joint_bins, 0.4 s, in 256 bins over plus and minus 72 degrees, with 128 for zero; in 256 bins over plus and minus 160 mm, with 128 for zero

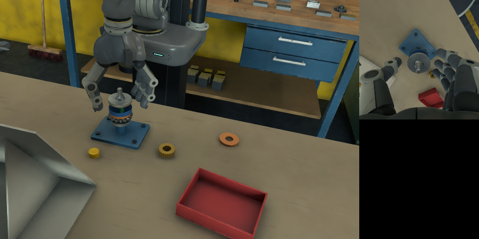R joints 0 16 20 108 -25 66 -133, 529 142 112, 0 0 -100, -74 67 0, 85, tips 0 -58 176, 30 50 178, 0 50 178, -30 50 178. Torso joints 705. Camera 1144 482 565, -77 -23 -59, -34 94 8

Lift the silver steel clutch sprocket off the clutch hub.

128 133 128 132 129 118 133 117 128 134 127 128 124 128 128 124 128 128 124 128 128
